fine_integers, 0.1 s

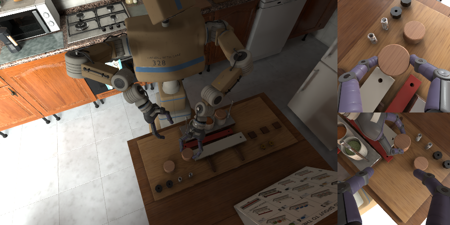R 479 -85 194, 32 46 -83, 81 -59 -1, 71, tips 0 -44 146, 0 43 146. L 568 -3 86, 49 -42 -76, -66 -75 0, 51, tips 0 34 146, 0 -34 146. Base. Camera 923 -92 963, -57 3 -82, 16 98 -7
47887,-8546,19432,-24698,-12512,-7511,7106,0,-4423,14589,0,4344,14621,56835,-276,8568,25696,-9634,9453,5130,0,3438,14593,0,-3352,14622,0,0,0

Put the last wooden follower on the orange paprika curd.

52368,-8950,17210,-25202,-11317,-8294,7158,0,-4505,14588,0,4422,14623,55102,2448,12431,25704,-9647,9397,3632,0,1965,14295,0,-1281,14142,0,-5,-6
